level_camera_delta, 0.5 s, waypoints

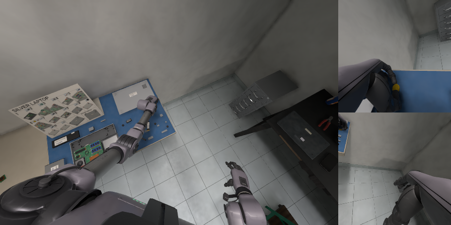R 335 733 -96, 0 100 0, 32 0 95, 96, tips 15 -12 123, 26 105 124, 5 106 125, -16 106 122, -40 102 103. L -125 907 429, 1 100 2, -37 3 -93, 7, tips 15 -29 109, 22 -58 110, 5 -44 74, -11 -40 66, -27 -38 59. Base. Head 19 69. Camera 1709, 0 93 36, 100 0 0

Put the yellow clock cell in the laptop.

R500500500 L500486500500500500493t501494498i500506497m500500494r500500494l500500495 B500500500
